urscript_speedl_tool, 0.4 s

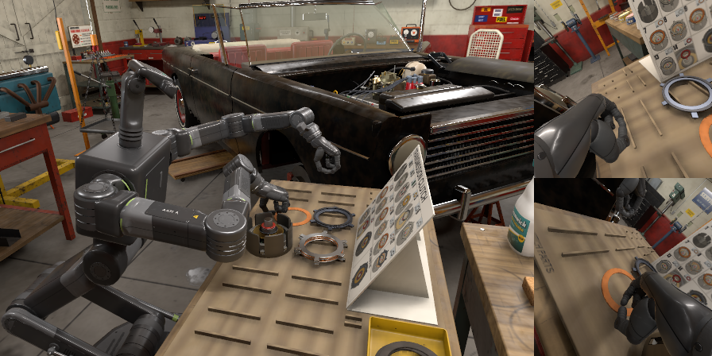R 18 617 1114, 9 100 3, 97 -9 23, 0, tips 18 35 105, 19 51 106, 6 44 65, -10 42 58, -22 41 52. L 200 548 1279, -6 97 -23, -96 0 27, 0, tips 17 -41 106, 20 -50 107, 7 -44 68, -10 -42 60, -22 -41 54. Base. Camera 642, -1 40 92, 100 3 0

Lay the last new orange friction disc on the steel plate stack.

speedl(in_tool([-0.001, 0.000, 0.002, 0.05, -0.01, 0.00]), a=5) # right
rq_move(254) # right
set_thumb([0.000, 0.012, 0.002]) # right
set_index([0.000, 0.002, 0.002]) # right
set_middle([0.000, -0.001, 0.013]) # right
set_ring([0.000, -0.003, 0.011]) # right
set_little([0.001, -0.003, 0.010]) # right
speedl(in_tool([0.000, 0.000, 0.000, 0.00, 0.00, 0.00]), a=5) # left
rq_move(255) # left
set_thumb([0.000, 0.000, 0.000]) # left
set_index([0.000, 0.000, 0.000]) # left
set_middle([0.000, 0.000, 0.000]) # left
set_ring([0.000, 0.000, 0.000]) # left
set_little([0.000, 0.000, 0.000]) # left
set_base([0.000, 0.000, 0.000])
